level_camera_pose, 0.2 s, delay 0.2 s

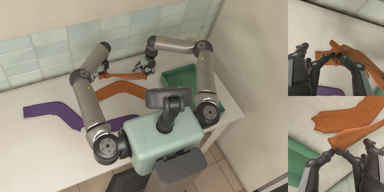R 177 1434 1098, -4 100 1, -92 -4 39, 0, tips 0 -11 143, 23 78 145, 0 6 143, -23 78 145. L -106 1431 1073, -3 98 20, 83 -8 55, 0, tips 0 9 145, 23 -78 145, 0 -8 146, -23 -78 145. Base. Camera 2364, 10 84 54, 99 -11 0
R544859525496600501408496539000t500500500i500500500m500500500r500500500 L473858518497598520583492555000t500500500i500500500m500500500r500500500 B500500500

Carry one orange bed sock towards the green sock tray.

R548869517496600501408496538000t500523487m500468479 L477868510499600508583496556001t500473483m500540472
